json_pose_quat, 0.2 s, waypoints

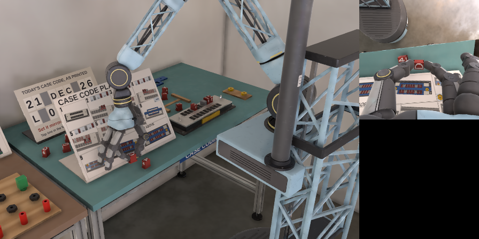R 371 444 80, -20 2 -98, 5 100 1, 19, tips 0 -23 175, 30 106 170, 0 19 178, -30 105 171. Base. Camera -608 1047 830, 67 -56 -48, -64 -77 0
{"arm": {"position": [0.371, 0.444, 0.080], "rotation": [0.101, -0.022, -0.995, -0.006], "gripper": 0.019, "thumb": [0.000, -0.023, 0.175], "index": [0.030, 0.106, 0.170], "middle": [0.000, 0.019, 0.178], "ring": [-0.030, 0.105, 0.171]}, "base": [0.000, 0.000, 0.000]}

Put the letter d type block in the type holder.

{"arm": {"position": [0.366, 0.386, 0.085], "rotation": [0.105, -0.048, -0.993, -0.005], "gripper": 0.004, "thumb": [0.000, -0.013, 0.172], "index": [0.030, 0.100, 0.174], "middle": [0.000, 0.004, 0.172], "ring": [-0.030, 0.098, 0.175]}}
